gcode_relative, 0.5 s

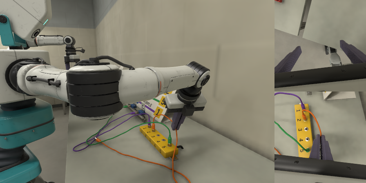R 423 -520 84, 33 37 -87, 73 -68 -1, 4. L 428 258 218, 0 0 -100, 0 -100 0, 128. Base. Camera -101 -761 363, 75 62 -23, 63 -77 -2

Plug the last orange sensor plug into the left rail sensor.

T1 G91 G1 X1.5 Y6.7 Z35.0 A-5.1 B4.5 C0.3 S0.0
